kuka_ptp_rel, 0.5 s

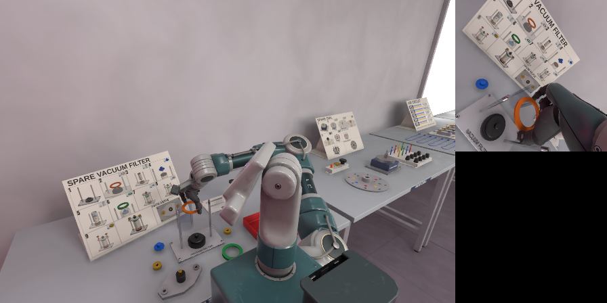R joints 121 30 -98 114 80 -80 68, 494 6 152, 4 -16 -99, 97 26 0, 48, tips 15 5 124, 15 89 125, 6 45 62, -10 43 56, -22 41 51. Torso joints 564. Base. Camera -204 253 657, 80 -47 -37, -51 -86 -2

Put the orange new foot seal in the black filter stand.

PTP_REL {A1 -6.11, A2 -0.67, A3 -4.48, A4 8.89, A5 -10.26, A6 1.09, A7 11.23}
GRIP(32.5)
